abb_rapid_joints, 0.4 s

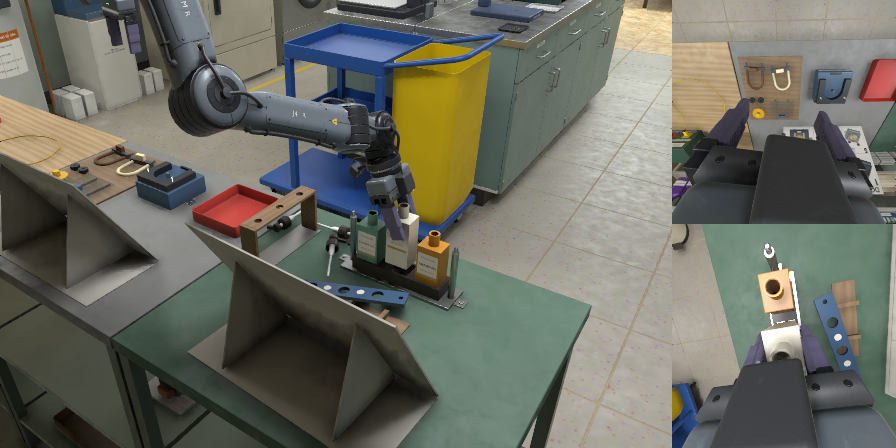R joints -7 26 0 79 -11 -67 93, 380 -507 135, 8 -37 -93, -98 -20 0, 46. L joints -1 80 -22 131 -79 -22 131, 264 381 358, 0 0 -100, 0 -100 0, 94. Torso joints 778. Base. Camera -417 -1161 782, 58 62 -53, 73 -69 -1
T_ROB_R: MoveAbsJ [-7.4,26.4,0.4,79.1,-11.1,-67.4,92.8], vmax, fine, tool0;
T_ROB_R: g_MoveTo 45.8;
T_ROB_L: MoveAbsJ [-1.4,80.5,-21.8,131.2,-78.6,-22.3,130.6], vmax, fine, tool0;
T_ROB_L: g_MoveTo 94.0;
Set_torso [778.4];
Set_base [0.0,0.0,0.0];

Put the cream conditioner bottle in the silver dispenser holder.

T_ROB_R: MoveAbsJ [-6.5,26.4,-0.9,76.6,-10.1,-65.7,92.6], vmax, fine, tool0;
T_ROB_R: g_MoveTo 36.2;
